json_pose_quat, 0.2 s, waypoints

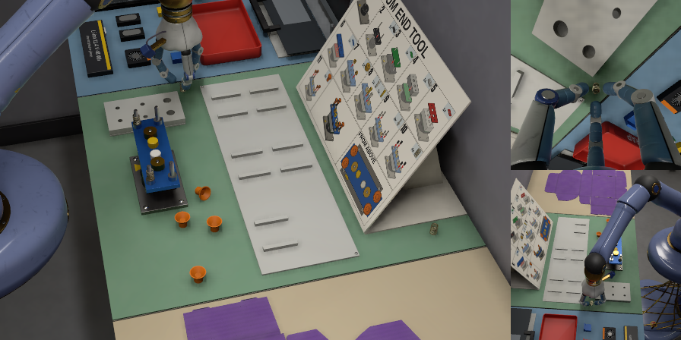R 510 305 34, 0 -1 -100, -8 100 -1, 25, tips 0 -20 147, 18 10 147, -18 10 146. Base. Camera 231 -1067 1092, 22 69 -69, 95 -30 0
{"arm": {"position": [0.510, 0.305, 0.034], "rotation": [0.000, -0.041, 0.999, -0.003], "gripper": 0.025, "thumb": [0.000, -0.020, 0.147], "index": [0.018, 0.010, 0.147], "middle": [-0.018, 0.010, 0.146]}, "base": [0.000, 0.000, 0.000]}

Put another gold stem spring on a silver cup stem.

{"arm": {"position": [0.510, 0.305, 0.022], "index": [0.017, 0.010, 0.147], "middle": [-0.018, 0.010, 0.147]}}
